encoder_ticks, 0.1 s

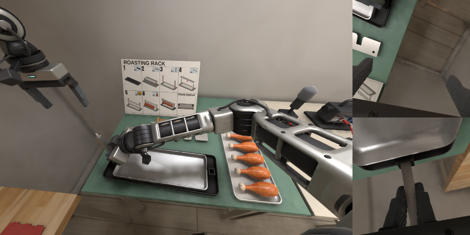R joints 70 1 -101 92 -134 34 -149, 356 229 81, 16 75 -64, -98 21 0, 13. L joints 96 62 -83 95 -86 102 -146, 450 337 251, 0 0 -100, 0 100 0, 110. Torso joints 484. Base. Head -4 46. Camera 120 -6 498, 69 -5 -72, -7 -100 0
2845,2063,899,3100,519,2431,358,13,3141,2757,1108,3133,1071,3213,384,110,484,0,0,2048,2003,2570

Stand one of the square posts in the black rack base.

2826,2060,887,3080,503,2416,354,0,3141,2757,1108,3133,1071,3213,385,110,484,0,0,2048,2004,2569
